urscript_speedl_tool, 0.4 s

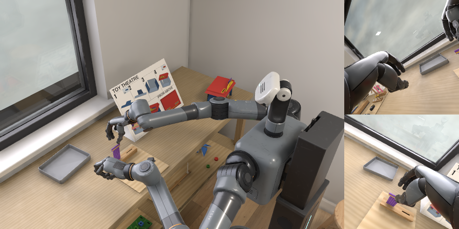R -257 1030 1154, -18 97 -18, -81 -4 59, 26, tips 17 26 124, 25 68 125, 6 68 124, -13 40 66. L -263 1004 920, -55 81 20, 76 58 -28, 25, tips 17 -26 124, 25 -67 124, 6 -67 124, -13 -40 67. Base. Camera 1196, 0 61 79, 100 0 0

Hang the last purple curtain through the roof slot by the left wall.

speedl(in_tool([0.005, 0.001, 0.015, 0.00, 0.00, 0.00]), a=5) # right
rq_move(188) # right
set_thumb([0.000, 0.000, 0.000]) # right
set_index([0.000, 0.000, 0.000]) # right
set_middle([0.000, 0.000, 0.000]) # right
set_ring([0.000, 0.000, 0.000]) # right
speedl(in_tool([0.000, 0.000, 0.000, 0.00, 0.00, 0.00]), a=5) # left
rq_move(190) # left
set_thumb([0.000, 0.000, 0.000]) # left
set_index([0.000, 0.000, 0.000]) # left
set_middle([0.000, 0.000, 0.000]) # left
set_ring([0.000, 0.000, 0.000]) # left
set_base([0.000, 0.000, 0.000])
